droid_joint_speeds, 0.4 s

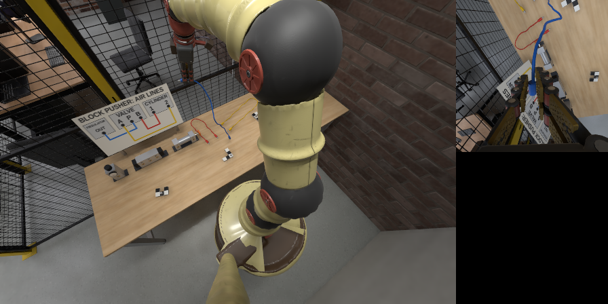R joints 7 0 19 87 3 59 -70, 622 -56 572, 26 1 -97, -86 47 -22, 13. Torso joints 412. Base. Camera 30 154 1035, 39 -27 -88, -57 -82 0

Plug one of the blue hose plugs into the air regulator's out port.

[-0.37, -0.30, 0.04, 0.30, -0.01, -0.05, 0.68, 0.95, 0.000, 0.000, 0.000, 0.000]
